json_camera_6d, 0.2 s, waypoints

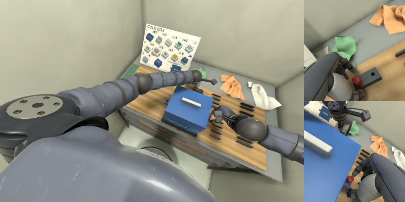R 319 86 574, -17 42 89, 40 -80 46, 16, tips 15 25 124, 15 69 126, 7 44 68, -10 41 62, -22 40 56. L 323 -100 786, 16 56 81, -45 77 -45, 28, tips 15 -18 124, 15 -76 126, 6 -44 74, -10 -40 66, -21 -39 60. Base. Camera 683, 0 -50 -87
{"right": {"position": [0.319, 0.086, 0.574], "rotation": [-0.901, -0.433, 0.033, 0.399, -0.796, 0.456], "gripper": 0.016, "thumb": [0.015, 0.025, 0.124], "index": [0.015, 0.069, 0.126], "middle": [0.007, 0.044, 0.068], "ring": [-0.010, 0.041, 0.062], "little": [-0.022, 0.040, 0.056]}, "left": {"position": [0.323, -0.100, 0.786], "rotation": [0.879, 0.295, -0.374, -0.449, 0.774, -0.445], "gripper": 0.028, "thumb": [0.015, -0.018, 0.124], "index": [0.015, -0.076, 0.126], "middle": [0.006, -0.044, 0.074], "ring": [-0.010, -0.040, 0.066], "little": [-0.021, -0.039, 0.060]}, "base": [0.000, 0.000, 0.000]}

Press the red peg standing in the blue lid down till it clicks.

{"right": {"position": [0.313, 0.096, 0.574], "rotation": [-0.908, -0.417, 0.040, 0.388, -0.799, 0.460], "gripper": 0.017, "thumb": [0.015, 0.025, 0.124], "index": [0.015, 0.069, 0.125], "middle": [0.007, 0.044, 0.069], "ring": [-0.010, 0.041, 0.064], "little": [-0.022, 0.040, 0.058]}, "left": {"position": [0.323, -0.100, 0.786], "rotation": [0.879, 0.295, -0.374, -0.449, 0.775, -0.445], "gripper": 0.028, "thumb": [0.015, -0.018, 0.124], "index": [0.015, -0.076, 0.126], "middle": [0.006, -0.044, 0.074], "ring": [-0.010, -0.040, 0.065], "little": [-0.021, -0.038, 0.060]}, "base": [0.000, 0.000, 0.000]}
